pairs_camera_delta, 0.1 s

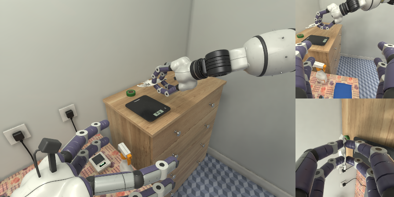R 64 -91 868, -59 11 80, 37 92 14, 0, tips 30 -12 233, 29 12 231, -29 13 231, -29 -12 232. L -46 136 416, 64 -19 75, 77 26 -59, 202, tips 29 117 235, 29 -117 234, -29 -116 234, -29 117 235. Camera 1485, -2 -85 -52

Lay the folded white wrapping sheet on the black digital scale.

R: position x=-22 y=+7 z=-4 rotation rx=+0.1 ry=-0.1 rz=+0.0 thumb thumb_x=+0 thumb_y=+7 thumb_z=-3 index index_x=+0 index_y=-8 index_z=-3 middle middle_x=+0 middle_y=-7 middle_z=-3 ring ring_x=+0 ring_y=+11 ring_z=-5 | L: position x=+0 y=+0 z=+0 thumb thumb_x=+0 thumb_y=+1 thumb_z=+0 index index_x=+0 index_y=+0 index_z=+1 middle middle_x=+0 middle_y=+0 middle_z=+0 ring ring_x=+0 ring_y=+1 ring_z=+0
